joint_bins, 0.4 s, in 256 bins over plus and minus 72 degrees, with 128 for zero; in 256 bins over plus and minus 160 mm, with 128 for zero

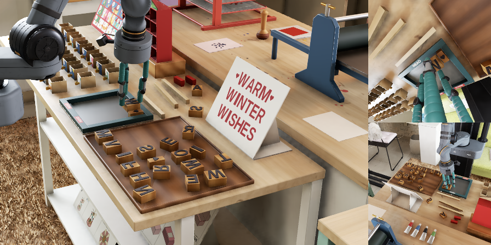R joints 24 -34 23 131 20 31 -23, 477 50 55, -1 21 -98, 0 -98 -21, 47. Torso joints 731. Base. Camera -115 -1456 766, 41 80 -44, 89 -45 1

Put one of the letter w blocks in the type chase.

129 126 132 129 135 123 124 83 128 128 128 128
